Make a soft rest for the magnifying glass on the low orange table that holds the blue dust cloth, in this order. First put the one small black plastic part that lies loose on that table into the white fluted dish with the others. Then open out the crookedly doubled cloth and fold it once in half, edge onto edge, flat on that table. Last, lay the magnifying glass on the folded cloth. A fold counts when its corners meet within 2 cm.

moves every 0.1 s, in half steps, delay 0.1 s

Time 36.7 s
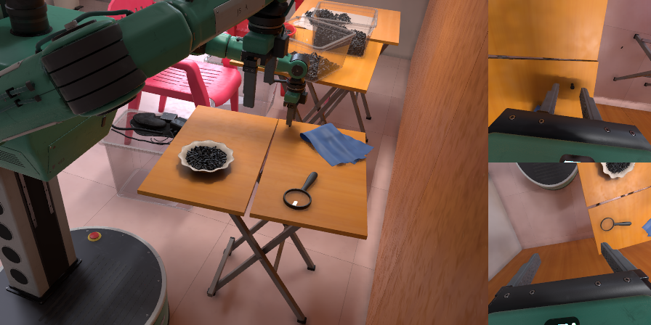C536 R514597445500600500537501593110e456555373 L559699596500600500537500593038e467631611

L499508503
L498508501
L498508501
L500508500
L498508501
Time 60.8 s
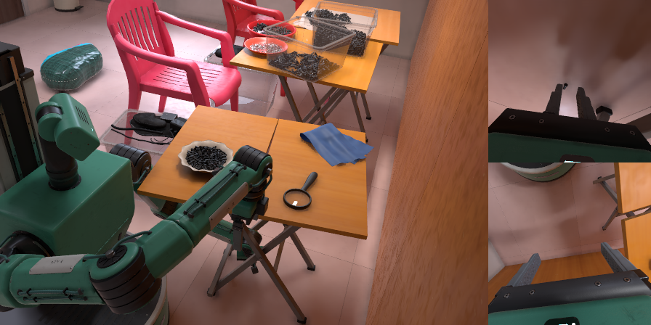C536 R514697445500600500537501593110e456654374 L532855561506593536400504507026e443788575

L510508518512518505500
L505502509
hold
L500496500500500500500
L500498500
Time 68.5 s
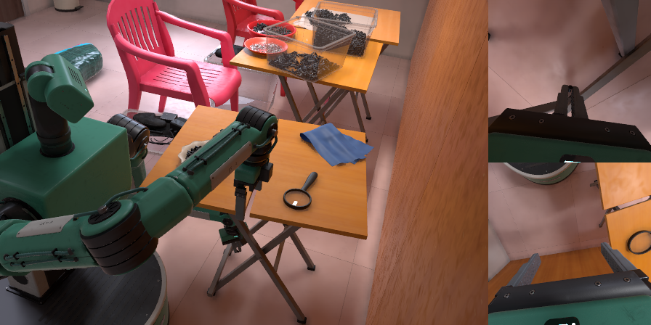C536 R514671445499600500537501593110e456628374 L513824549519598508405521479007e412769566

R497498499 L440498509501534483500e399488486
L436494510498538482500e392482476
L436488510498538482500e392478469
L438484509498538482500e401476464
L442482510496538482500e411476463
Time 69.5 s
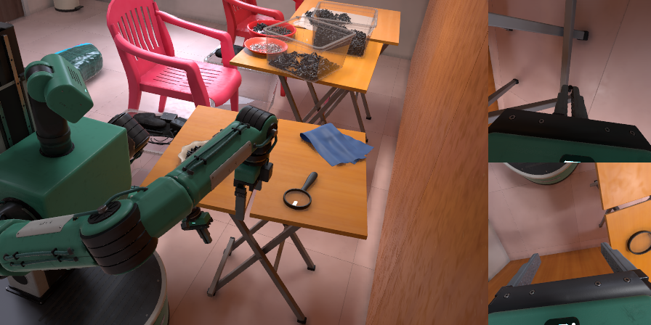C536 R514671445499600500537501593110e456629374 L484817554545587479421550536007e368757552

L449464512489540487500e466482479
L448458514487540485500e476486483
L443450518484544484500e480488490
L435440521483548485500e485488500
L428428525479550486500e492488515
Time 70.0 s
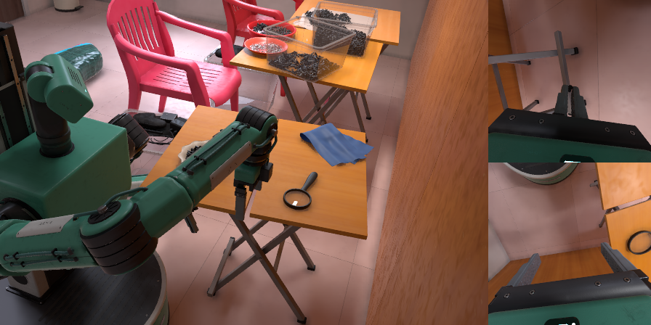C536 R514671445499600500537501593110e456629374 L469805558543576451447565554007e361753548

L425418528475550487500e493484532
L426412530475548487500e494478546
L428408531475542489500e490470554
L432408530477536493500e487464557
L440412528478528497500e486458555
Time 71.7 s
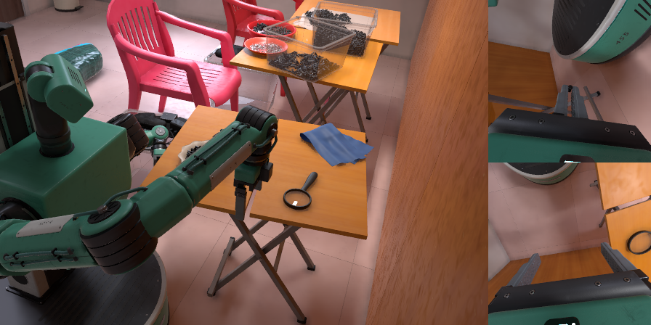C536 R514671445499600500537501593110e456629374 L438763572513546412486589544007e353733570

R497484499e500486500 L500484500e500484500
R497474499e502476499 L500474500e500474500
R497466499e502468499 L499468498e500468500
R497460499e501460502 L497460499e500462500
R498452501e501458502 L498452501e500458500
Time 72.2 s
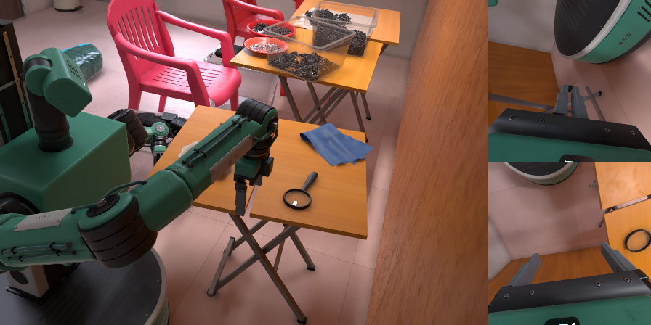C536 R514666445499600500537501593110e456624374 L439758572513546412486589544007e353728570

R498444501e501454504 L498444501e499452503
R497446499e501454502 L500446500e499452503
R499452498e499454503 L499452498e501454502
R499454498e501456502 L499454498e500458500
R497454499e501458502 L498456501e500458500
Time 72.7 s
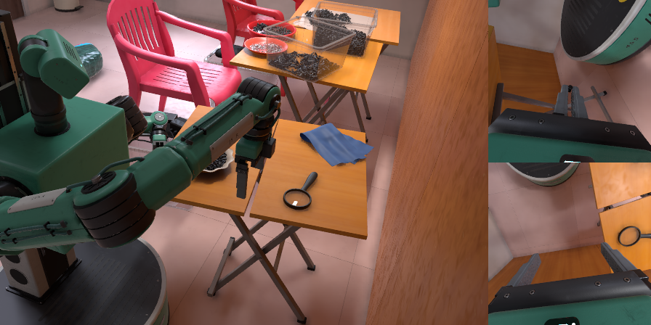C536 R514652445499600500537501593110e456610374 L439744572513546412486589544007e352714571

R496458499e500460500 L498458501e500460500
R497460499e500460500 L499460498e500460500
R497458499e501458502 L499458498e500460500
R497456499e501458502 L498456501e500458500
R498458501e503460501 L498458501e500458500
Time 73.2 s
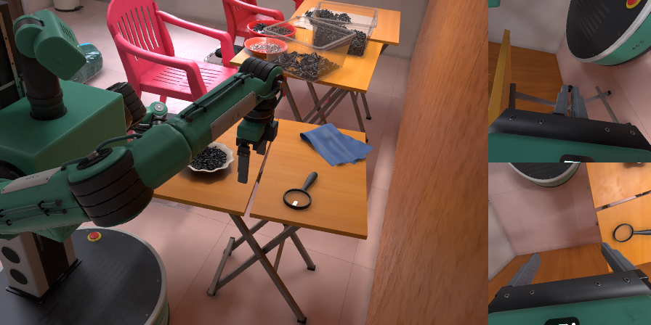C536 R514642445499600500537501593110e456599374 L439733572513546412486589544007e352704571

R498456501e503458501 L499456498e500458500
R497456499e500458500 L499456498e500458500
R497456499e500458500 L498456501e500458500
R497458499e500458500 L498458501e500458500
R497454499e501458502 L500454500e500458500
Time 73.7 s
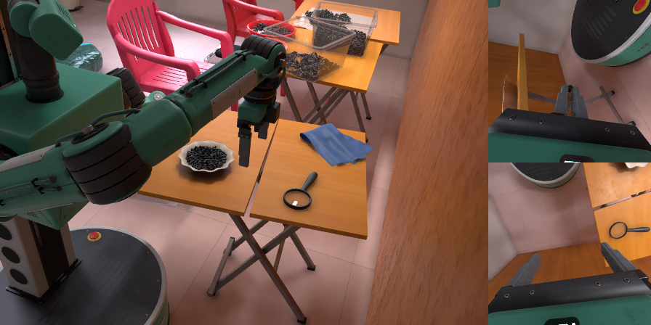C536 R514632445500600500537501593110e456590374 L438724572513546412486589544007e352695571

R497454499e500458500 L499456498e500458500
R497456499e500458500 L497458499e500458500
R497458499e501458502 L497456499e500458500
R497458499e500460500 L498456501e500460500
R497456499e501460502 L498456501e500460500
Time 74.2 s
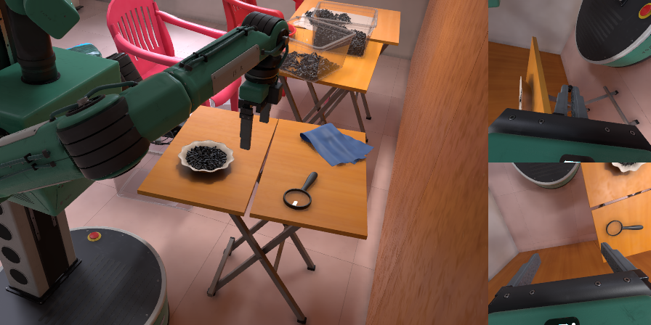C536 R514620445499600500537501593110e456577374 L438711572513546412486589544007e352682571

R497458499e502460499 L499460498e502460499
R497456499e503458501 L499456498e500456500
R497454499e501456502 L497454499e500456500
R497456499e501458502 L498456501e500458500
R497456499e501458502 L498458501e500458500
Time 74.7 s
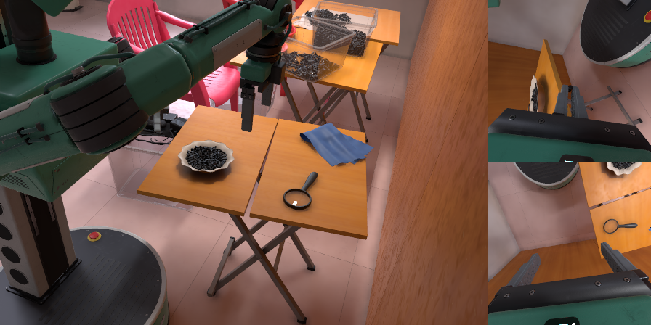C536 R514609445499600500537501593110e456566374 L438700572513546412486589544007e352671571

R497458499e501458502 L500458500e501458502
R497458499e501458502 L497458499e500458500
R497458499e502460499 L497458499e502460499
R497462499e502460499 L497462499e501460497
R497470499e502466499 L500470500e504466499
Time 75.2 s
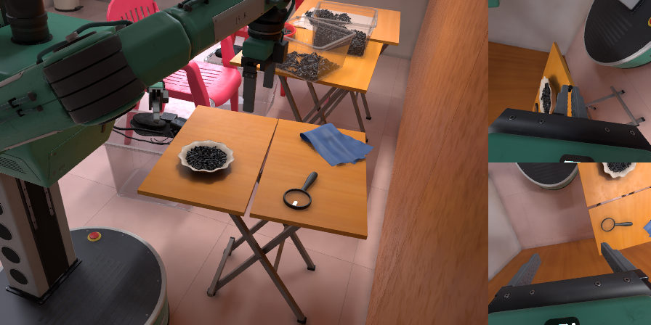C536 R514598445500600500537501593110e456555374 L438690572513546412486589544007e352660570

R497480499e502478499 L500480500e502478499
Re502490499 Le500490500
L497494499
L497496499
hold
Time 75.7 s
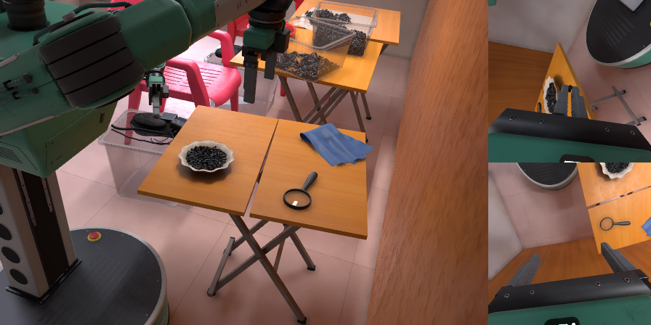C536 R515595445499600500537501593110e456552373 L439687572513546412486589544007e353657570

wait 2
L502498499
L508498498502502499500
L516498497504504501500
L524500497506506500500
L534500495509508501500e527498538
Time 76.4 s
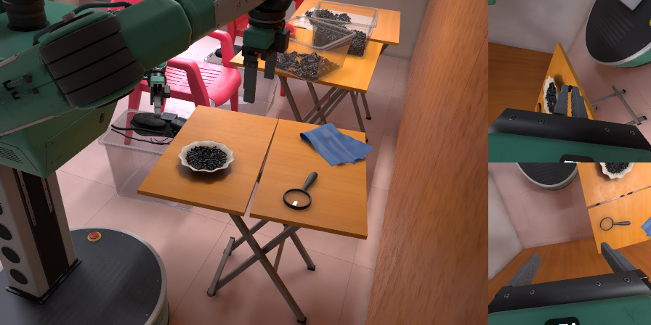C536 R514595445500600500537501593110e456552373 L441687571511547413486588546007e355658573

L544500492511510501500e534496548
L551500490515512501500e540496552
L556500486517512501500e547496556
L562500483519514500500e553492563
L566500477521514502500e561488567
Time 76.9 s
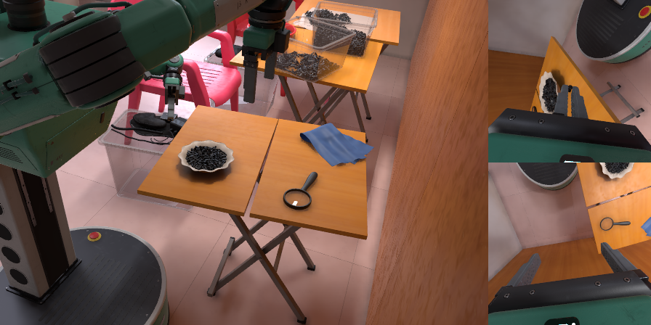C536 R515595445500600500537501593110e456552374 L453687570503556417490582556007e363657584

L569498472525514500500e568482569
L568498468527512500500e572474569
L566498464529512497500e578470568
L563498461530512497500e584466568
L558498458530512497500e590460564
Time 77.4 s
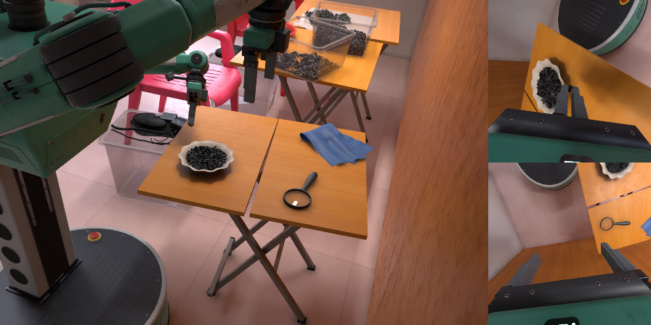C536 R515595445500600500537501593110e456552373 L472688561492575434499566575007e386649605

L552498458530510497500e595454560
L545496456530510495500e597448555
L537496457530510495500e601448548
L530496457528512495500e605446540
L525498459525512494500e605442532
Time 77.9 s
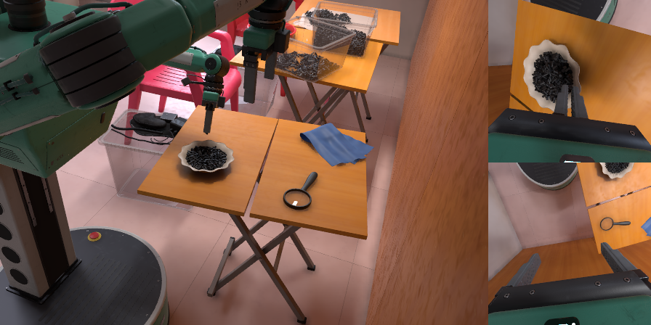C536 R515595445500600500537501593110e456552373 L485688550490590459508542590007e412636618

L521498462525510494500e604444524
L516498464523510495500e604440517
L510496465522510495500e602442510
L507498468519512494500e595446501
L504498472517512495500e589446497
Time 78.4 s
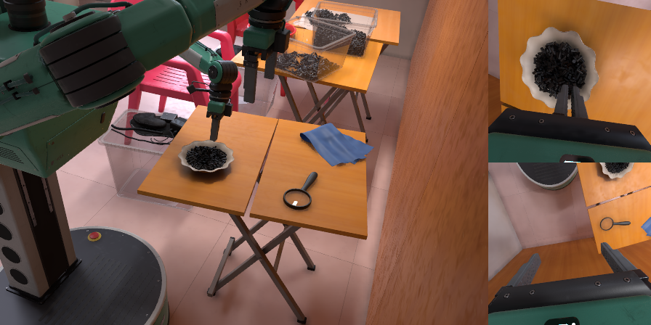C536 R515595445500600500537501593110e456552373 L490688541491598480519521596007e438621622

L500496475515510495500
L499498477513508496500
L498498482511508496500
L497498484511508496500
L496496487509506495500
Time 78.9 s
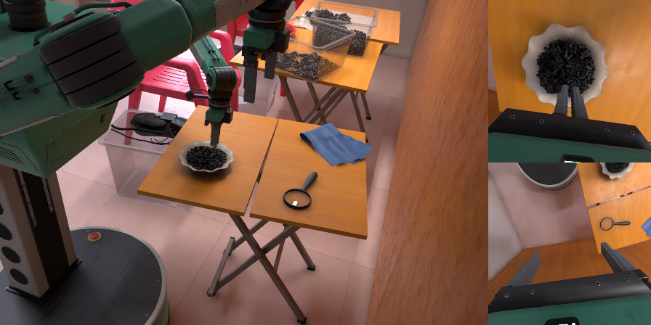C536 R515595445500600500537501593110e456552373 L491688535494600494528508596007e457609619

L496496489507506496500
L495498491504506499500
L496498493504504499500
L496498495
hold
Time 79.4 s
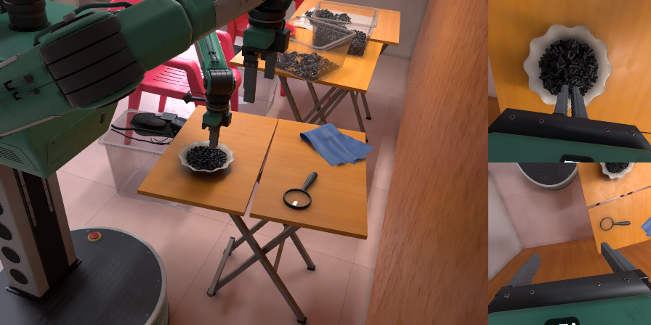C536 R515595445500600500537501593110e456552373 L490688532496600499532502595007e465603616

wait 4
L497498499
hold
hold
L497508499501502497500
L496520499
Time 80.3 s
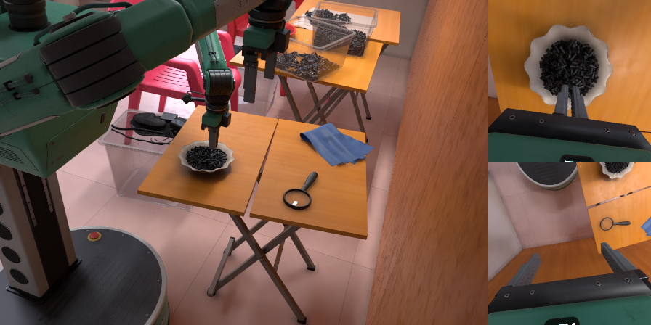C536 R514595445500600500537501593110e456552373 L490688532497600499533502595007e465602616

L496532499501500497500e534470481
L496536499501498496500e543462476
L496530499501500496500e544462473
L496522499501500497515
L496510499
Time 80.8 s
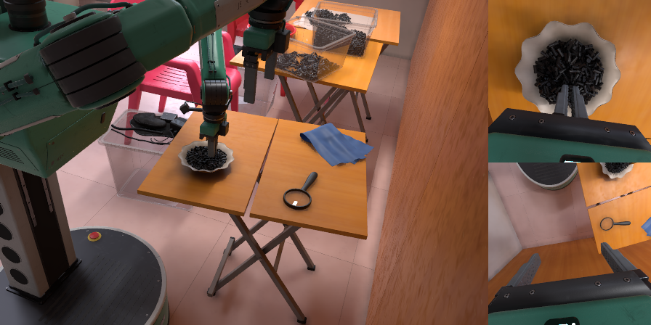C536 R515595445499600500537501593110e456552373 L490697532500600501533500594011e475595610

hold
L498498501499500498500
hold
R497498499
hold
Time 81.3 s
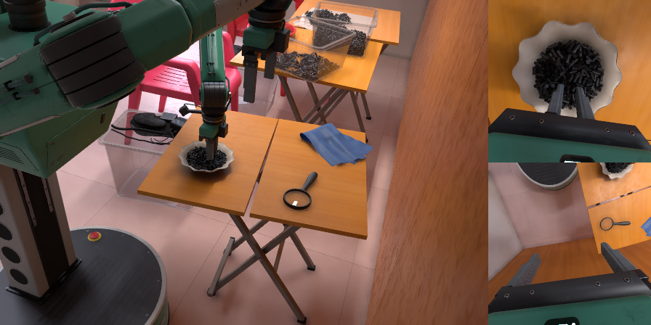C536 R514595445500600500537501593110e456552373 L489697532500600500533500595022e475595611

hold
hold
hold
hold
hold
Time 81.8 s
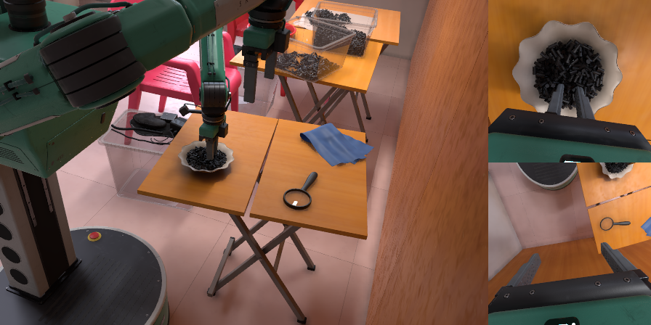C536 R515595445499600500537501593110e456552373 L489697532500600500533500595022e475595611

hold
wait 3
L500496500
L503494501502496499500
L506494505501494497500e501494497
L506492506501494497500e495494504
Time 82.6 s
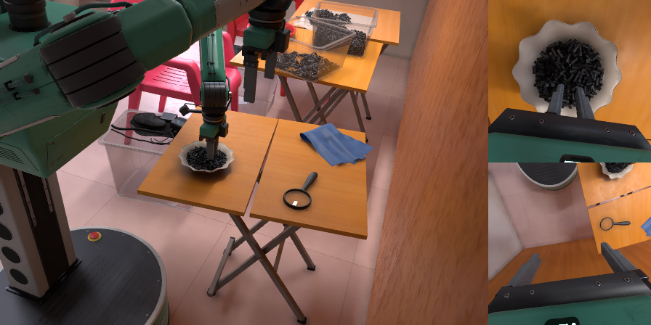C536 R515595445500600500537501593110e456552373 L490697532500600501532499595022e475595611

L507492508501494497500e494496502
L509490510503492497500e493500504
L512490511503488497500e492496507
L512488511501488496500e487496506
L512486511501488496500e487500504
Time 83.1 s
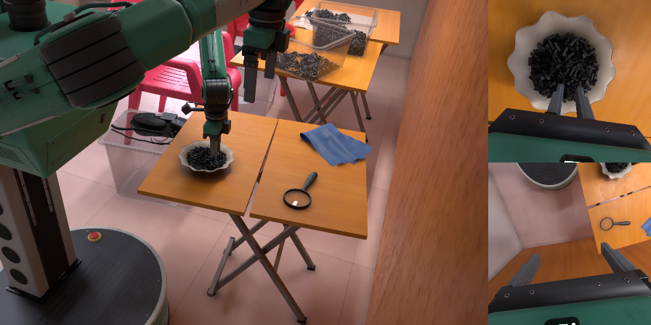C536 R515595445499600500537501593110e456552373 L492695534503600502524497597022e472595612

L514486510503486495500e489502506
L514486510503484495500e489502506
L514486510501484496500e487504504
L513484508501484496500e485508507
L513484507501482496500e485512507
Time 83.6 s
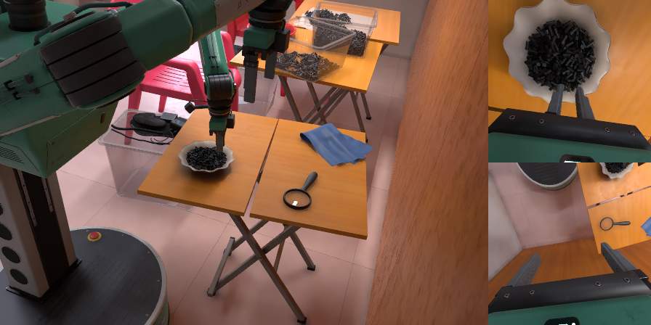C536 R515595445499600500537501593110e456552373 L497692537506600504510496599022e468596615

L512486505499482496500e483516507
L514486504499484496500e485516505
L513484500499484496500e489522504
L513486496499484496500e489528504
L513484494499484496500e493528504
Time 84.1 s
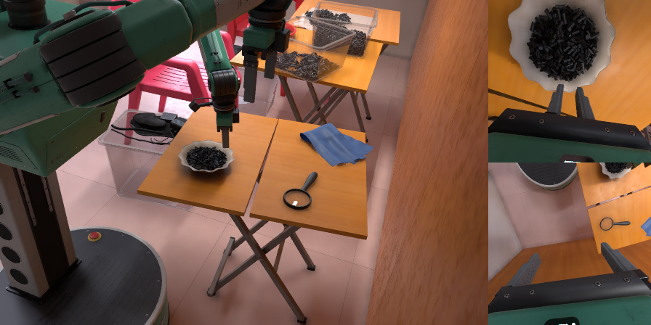C536 R515595445500600500537501593110e456552373 L501688538509600504495496600022e465600616

L512484492497484497500
Re501500504 L513484489497486497500e496528501
L515484487497486497500e500532500
L515484483496486495500
L519482479496484495500
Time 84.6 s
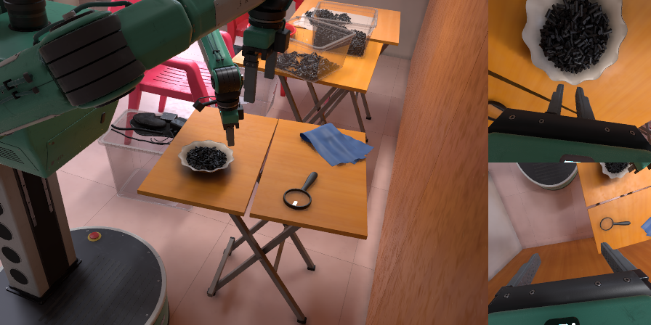C536 R514595445500600500537501593110e456552373 L504685536511599503482499598022e464605616

L517482480497488497500e509530495
L513484481497490499500e515524489
L514480479499490496500e518520490
L514480479499492496500e518518490
L513482481499494496500e516516491
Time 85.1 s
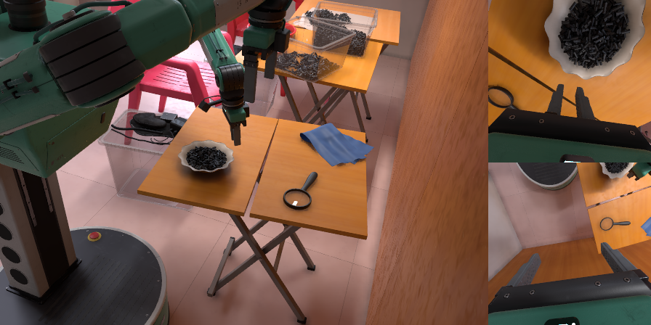C536 R515595445500600500537501593110e456552373 L509681531514599502472502596022e467611614

L513482481499494496500e518512490
L511482482499494496500e518510490
L511482482499494496500e518508490
L510484484499496498500e516510491
L508484485499496498500e516506491
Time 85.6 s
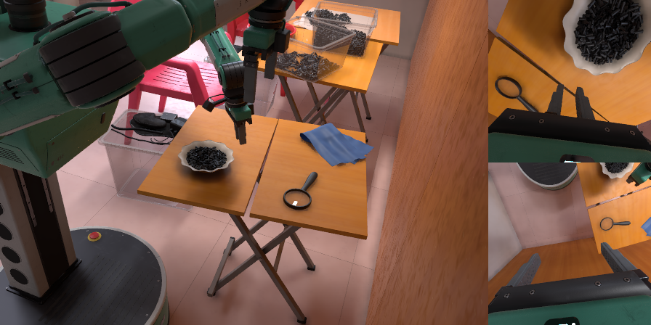C536 R515595445499600500537501593110e456552373 L512677526516599501467504594022e472614612

L507486487499496498500e514504491
L507486489e514500491
L505486490501498497500
L503488491
L502490493501498497500
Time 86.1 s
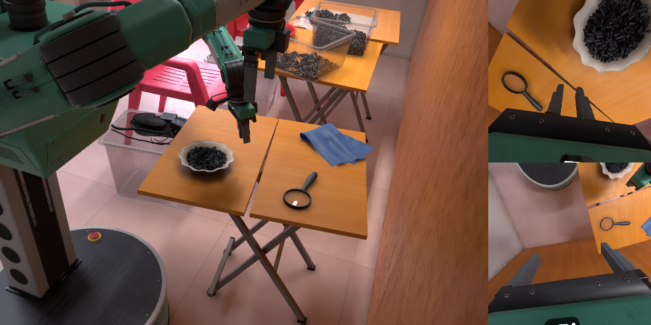C536 R515595445499600500537501593110e456552373 L514674523518598502464505593022e474614610

L503494497
L501496497499500498500
L499496498
hold
hold
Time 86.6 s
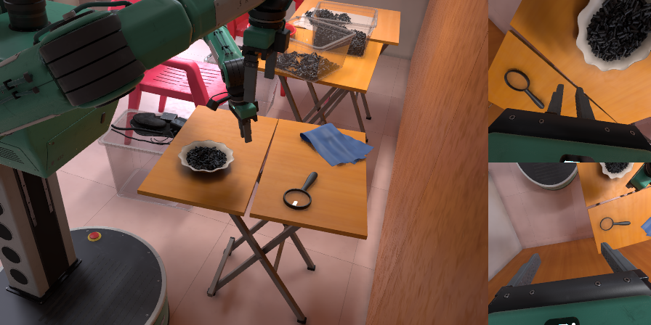C536 R515595445500600500537501593110e456552373 L515673523519598502464505593022e475615609

L497498499
hold
L497498499500500500524
L516500505501500502500e505498496
L543504511500500506500e511496494
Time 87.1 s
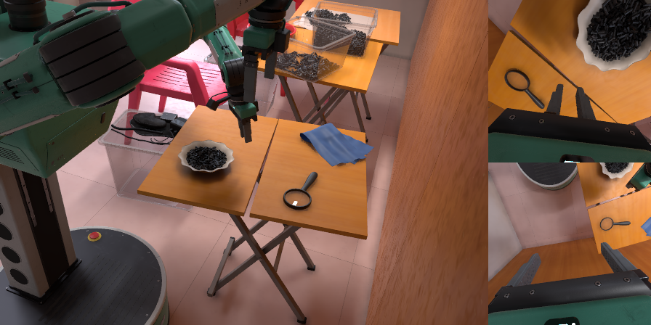C536 R515595445500600500537501593110e456552373 L515673523519598502464505593045e476614609

L574510521499500511500e517504488
L594512527498500513500e522518483
L606514529499498515500e531528473
L608514531499498515500e538528467
L608512531500500513500
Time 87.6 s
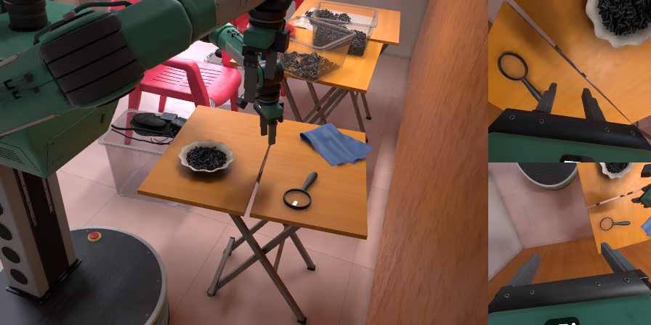C536 R515595445500600500537501593110e456552373 L537676529507600501463502593046e482618604

L608512531499500511500
L608512531500500506500
L611512532
L613512531
L613512531
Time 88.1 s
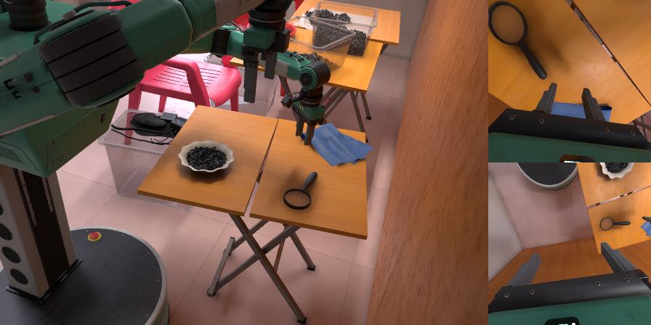C536 R515595445500600500537501593110e456552373 L566680537499600499463500593046e493625592

L608518531
L603526528
L576542520
L539560511
L512560505e509518476
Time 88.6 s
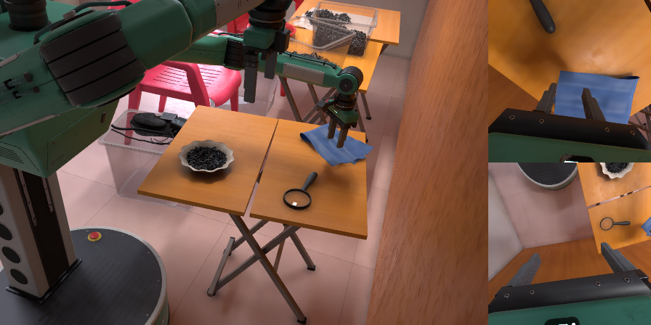C536 R515595445500600500537501593110e456552373 L590688543499600499463500593046e504630577

L501548502
L498526501
L497510499
hold
hold
